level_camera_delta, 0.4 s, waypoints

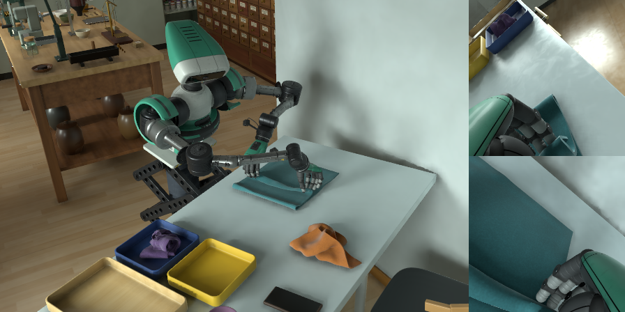R 215 1037 1655, 0 100 0, 62 0 78, 14, tips 15 32 125, 21 62 125, 4 62 125, -12 62 122, -28 63 109. L 12 1038 1789, 0 100 -1, 62 1 78, 14, tips 15 -32 125, 21 -61 125, 4 -61 125, -13 -61 122, -28 -62 110. Base. Camera 1075, -3 47 88, 100 6 0

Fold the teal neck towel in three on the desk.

R504500504500500500512t500494500i500505500m500505500r500506500l500506500 L504500505501500500513t500506500i500494501m500494500r500493500l500492500 B500500500
